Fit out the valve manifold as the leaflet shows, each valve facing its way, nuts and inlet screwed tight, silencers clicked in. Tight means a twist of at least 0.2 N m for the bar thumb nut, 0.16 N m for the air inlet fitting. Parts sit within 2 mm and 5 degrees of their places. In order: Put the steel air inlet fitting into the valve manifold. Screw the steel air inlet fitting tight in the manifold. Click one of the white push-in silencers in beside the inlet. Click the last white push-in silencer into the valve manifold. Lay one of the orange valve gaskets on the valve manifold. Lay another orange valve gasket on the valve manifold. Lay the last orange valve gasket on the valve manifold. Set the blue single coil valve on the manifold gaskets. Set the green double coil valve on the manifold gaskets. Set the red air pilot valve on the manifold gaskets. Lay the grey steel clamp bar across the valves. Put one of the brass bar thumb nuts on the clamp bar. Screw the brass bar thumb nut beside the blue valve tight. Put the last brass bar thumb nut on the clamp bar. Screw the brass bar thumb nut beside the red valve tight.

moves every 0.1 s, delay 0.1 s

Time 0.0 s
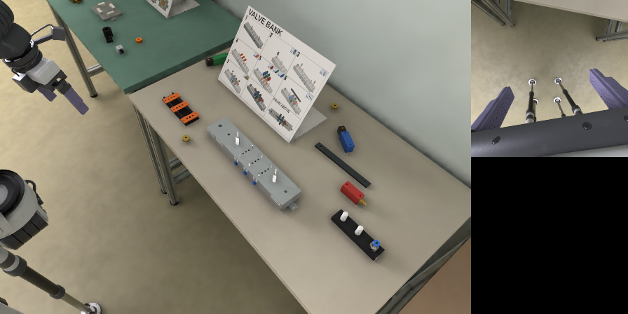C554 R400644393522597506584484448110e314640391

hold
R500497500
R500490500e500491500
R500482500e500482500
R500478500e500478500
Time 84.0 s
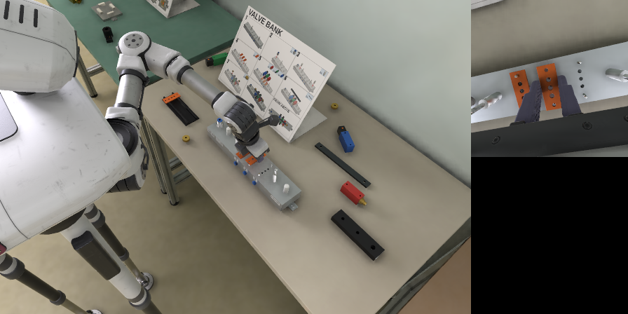C554 R515720410523596517561500421025e428652453

R500504500
R500504500
R500503500
hold
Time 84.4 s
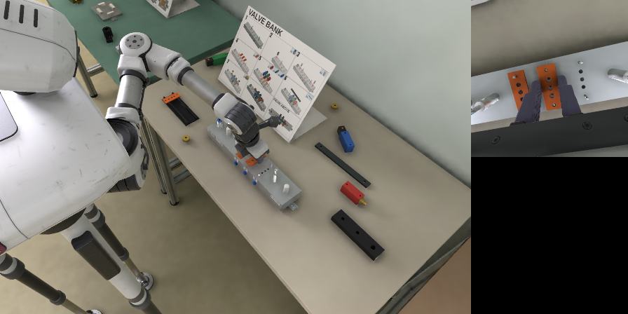C554 R515721410523596517561500421025e429653453

hold
hold
R500502500
R500504500
R500505500
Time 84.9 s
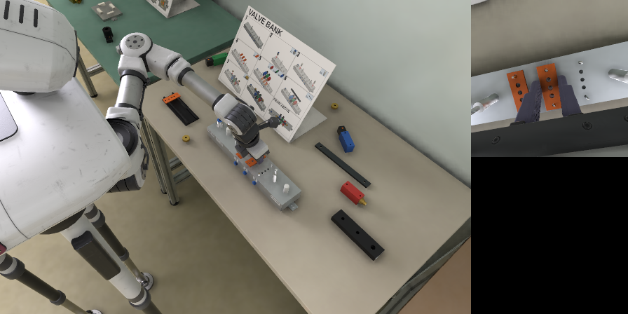C554 R515722410523596517561500421025e429653453

R500504500
hold
R500501500
hold
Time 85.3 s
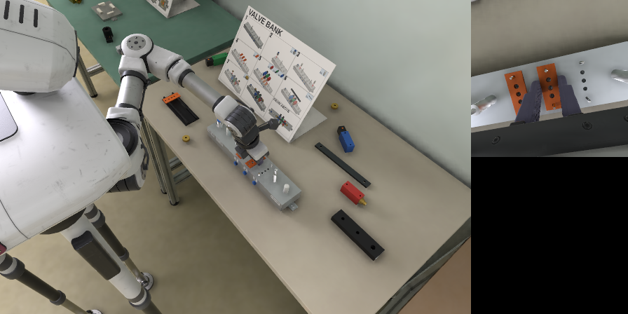C554 R515723410523596517561500421025e429654453

hold
R500500500500500500515
R500500500500500500508
hold
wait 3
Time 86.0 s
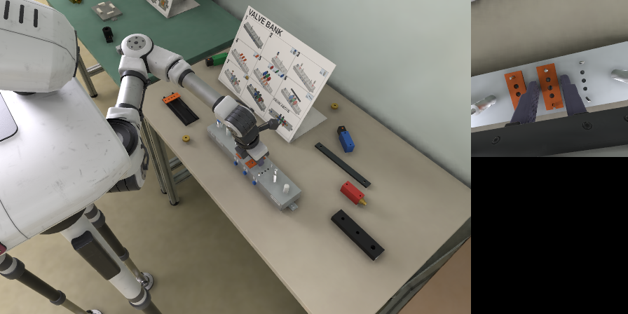C554 R515723410523596517561500421033e429654453

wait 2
R499497499
R498492498
R494481498
R490472500
R482466506
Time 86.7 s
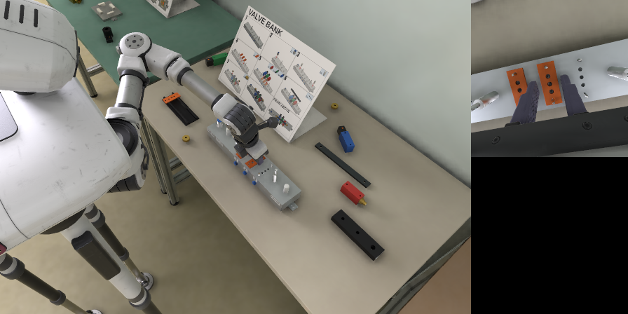C554 R513716410523596517561500421033e426650452

R475466515
R470474526
R467484534500500500507
R466492539
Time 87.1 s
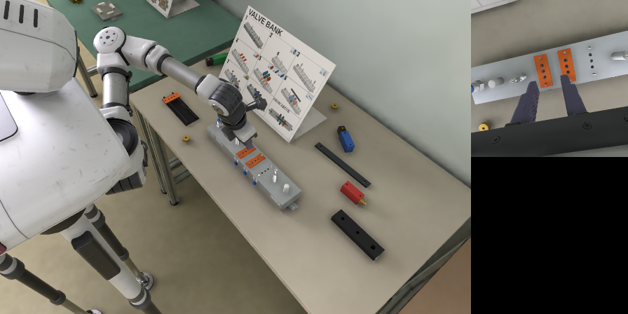C554 R502705418523596517561500421033e405648448

R467498541
R468502542501500500500
R467505541
R467507541
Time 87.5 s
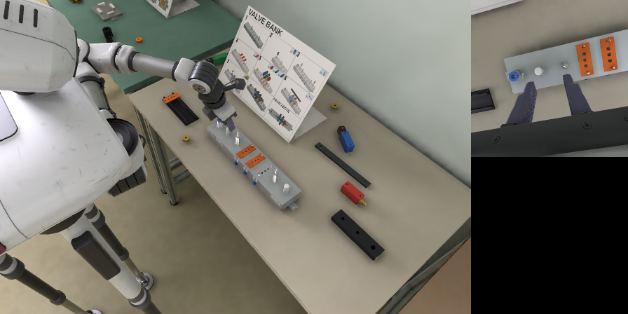C554 R488705435524596518561500421040e383654439

R467508541
R467510541500500500500
R466510540
R466511539501500500500
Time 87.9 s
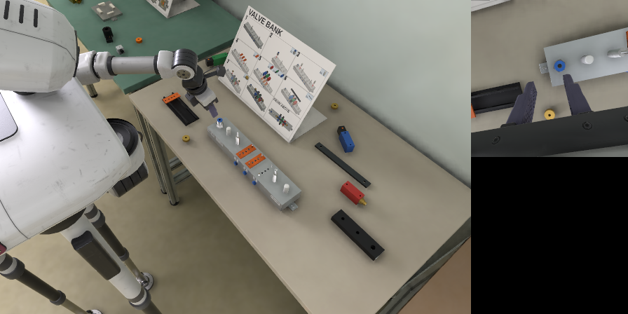C554 R474708452524596517561499420040e369661430

R466511538
R465511538
R463512537
R461512535500500499500
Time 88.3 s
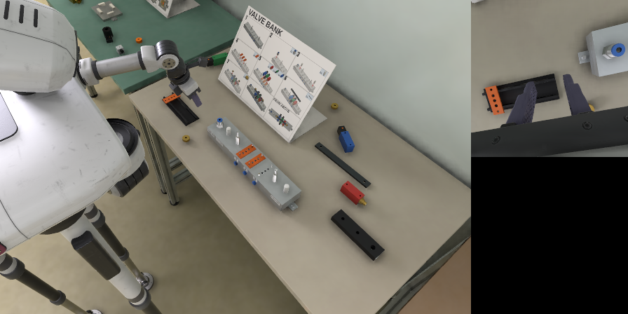C554 R459713469524595518560500420040e361666422

R461511532
R462511527501500500500
R465510522
R473510515
